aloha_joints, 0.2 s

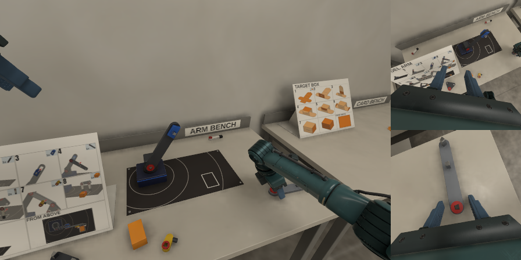R joints 61 25 -65 61 35 -96 -72, 592 -297 22, 10 -46 -88, -98 -22 0, 58. L joints 148 66 -103 114 -76 92 -150, 410 289 461, 57 -5 -82, -27 -95 -13, 43. Torso joints 412. Base. Head 0 30. Camera 120 0 545, 87 0 -50, 0 -100 0
[2.591, 1.160, -1.795, 1.995, -1.327, 1.609, -2.623, 0.39, 1.057, 0.432, -1.134, 1.067, 0.607, -1.670, -1.252, 0.53, 0.412, 0.000, 0.000, 0.000, 0.002, 0.524]

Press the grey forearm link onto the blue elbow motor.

[2.591, 1.160, -1.795, 1.995, -1.327, 1.609, -2.623, 0.39, 1.051, 0.433, -1.135, 1.065, 0.604, -1.660, -1.251, 0.53, 0.412, 0.000, 0.000, 0.000, 0.002, 0.524]
